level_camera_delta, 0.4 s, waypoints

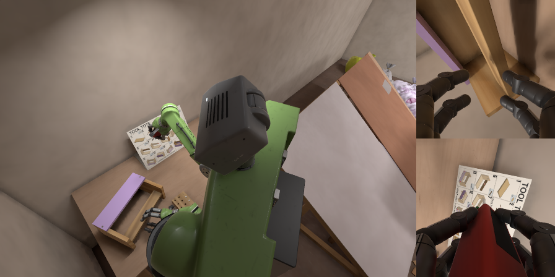R -255 782 754, -42 84 34, -74 -54 41, 18, tips 21 -16 144, 18 19 146, -18 16 145, -18 -16 145. L -285 1049 367, -96 24 -12, 27 82 -50, 40, tips 19 28 147, 18 -28 147, -18 -27 146, -18 28 147. Base. Camera 1158, 3 74 68, 100 -3 0

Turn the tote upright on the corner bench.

R501499500501500501485t497533480i502450464m500454466r500547466 L509527524544530518501t500500500i500500500m500500500r500500500 B500500500
